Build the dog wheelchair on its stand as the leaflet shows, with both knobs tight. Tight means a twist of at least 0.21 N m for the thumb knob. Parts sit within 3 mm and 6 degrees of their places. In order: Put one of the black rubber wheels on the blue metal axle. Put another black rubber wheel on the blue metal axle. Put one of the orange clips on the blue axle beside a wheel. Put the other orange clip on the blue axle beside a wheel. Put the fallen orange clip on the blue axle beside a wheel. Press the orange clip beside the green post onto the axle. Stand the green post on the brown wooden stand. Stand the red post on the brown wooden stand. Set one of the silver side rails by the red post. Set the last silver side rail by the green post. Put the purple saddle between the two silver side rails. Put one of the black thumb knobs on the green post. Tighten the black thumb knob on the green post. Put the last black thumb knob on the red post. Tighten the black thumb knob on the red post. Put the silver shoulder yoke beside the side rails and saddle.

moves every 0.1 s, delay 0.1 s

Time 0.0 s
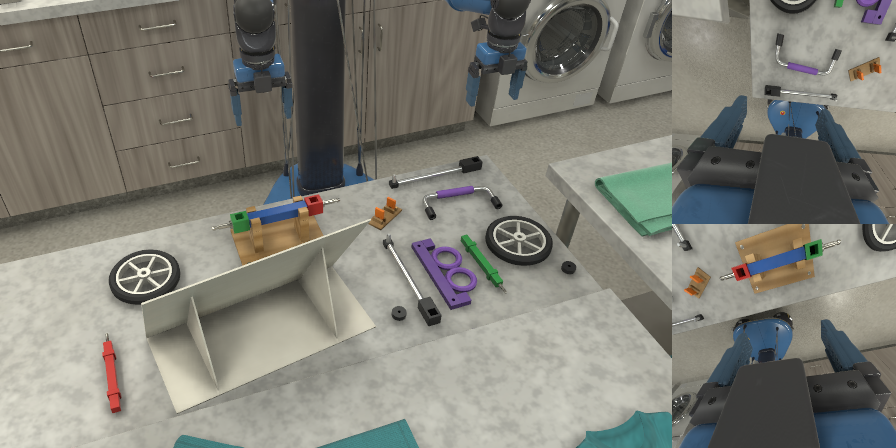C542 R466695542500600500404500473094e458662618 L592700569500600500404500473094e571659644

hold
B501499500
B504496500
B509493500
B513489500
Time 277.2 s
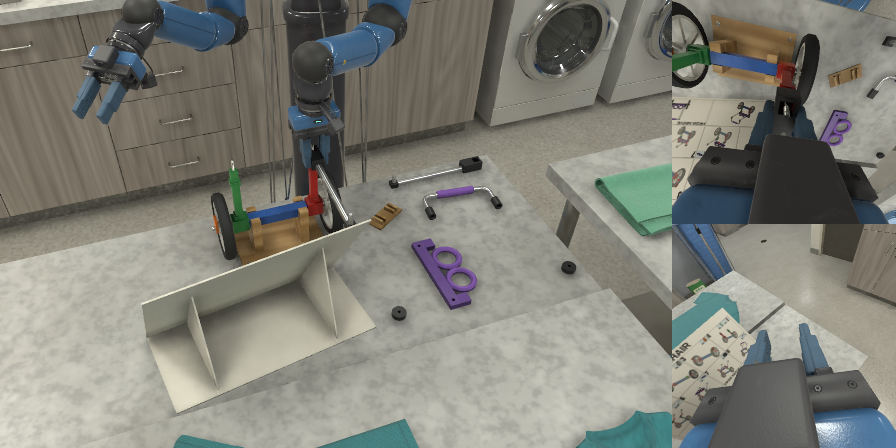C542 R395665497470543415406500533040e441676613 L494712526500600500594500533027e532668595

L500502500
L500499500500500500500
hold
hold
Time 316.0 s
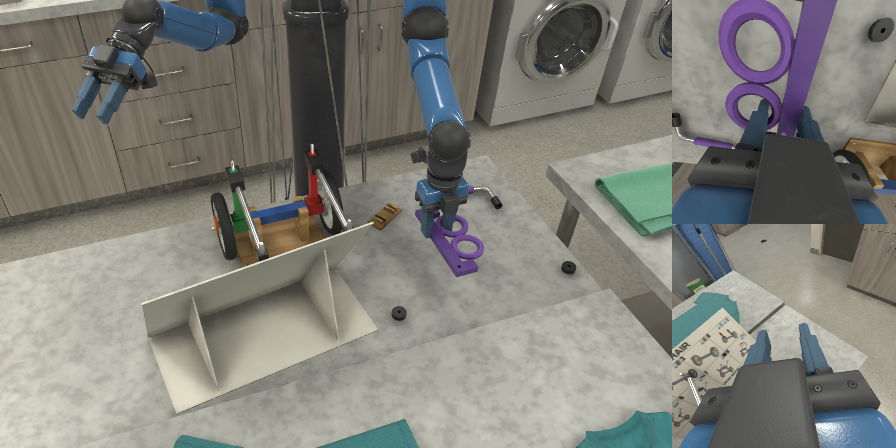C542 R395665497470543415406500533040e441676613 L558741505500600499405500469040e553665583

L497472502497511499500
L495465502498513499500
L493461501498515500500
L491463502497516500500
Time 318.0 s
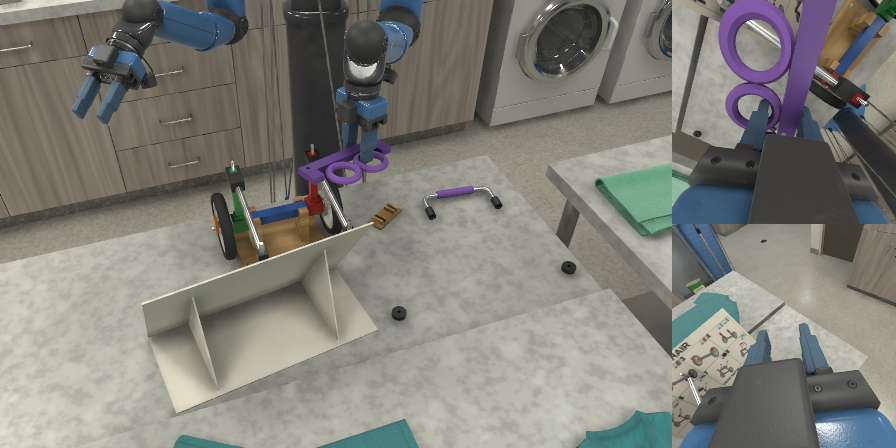C542 R395664497470543415406500533040e441676613 L513697513496599490438506578040e539667590

L463499510502513499500
L467500510502511499500
L472501510502509499500
L475502511502508499500
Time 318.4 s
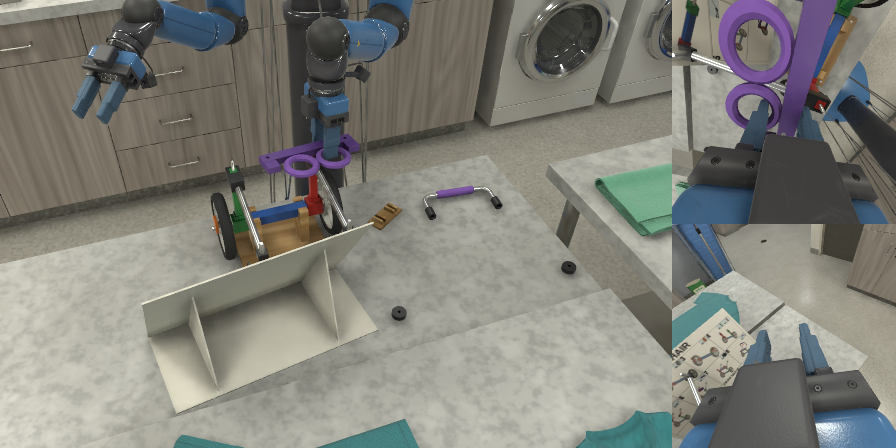C542 R395664497470543415406500533040e441676613 L497697517497600493454504589040e532666589

L476502512503506499500
L476502511503505499500
L477502510502505499500
L481503509502504499500
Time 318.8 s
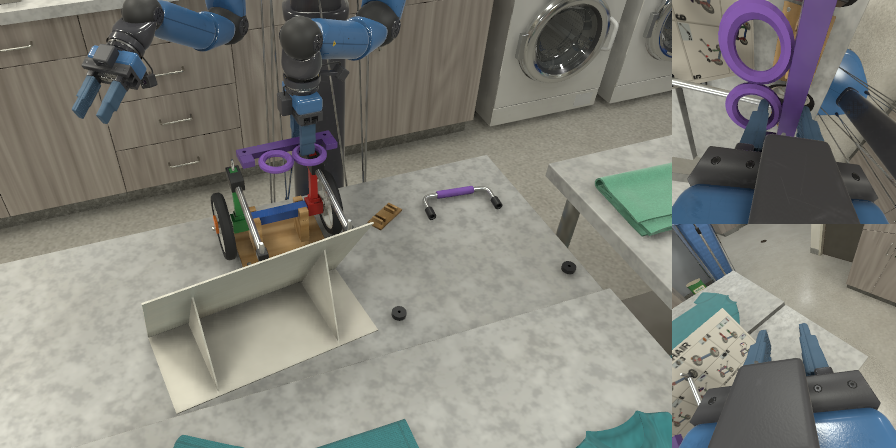C542 R395664497470543415406500533040e441676613 L487698522499600498463502593040e527664589

L486504507502503499500
L492504504
L496503502
L499503501
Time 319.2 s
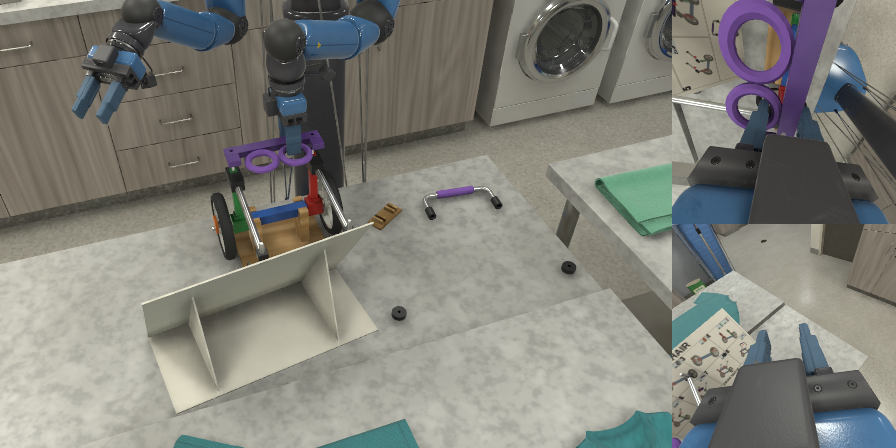C542 R395664497470543415406500533040e441676613 L481700524500600500466500594039e524663588

L500502501
L500501500
hold
hold
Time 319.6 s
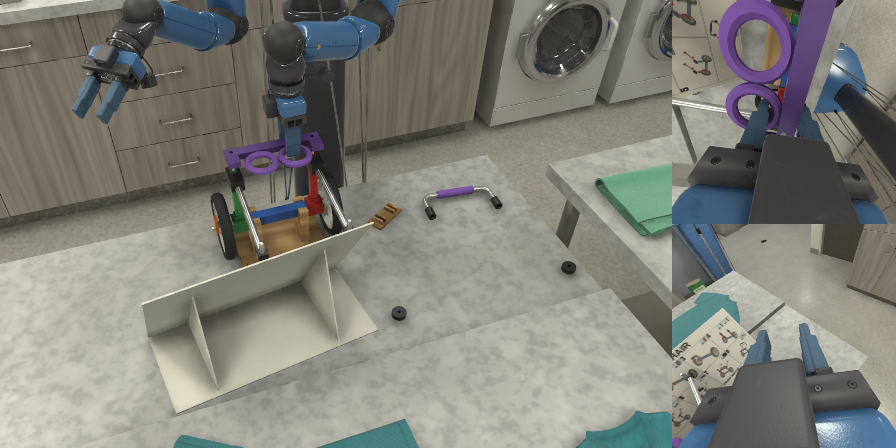C542 R395664497470543415406500533040e441676613 L481701525500600500466500594039e524664589

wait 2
L500499499500501500500
L500500498
hold
L500500499
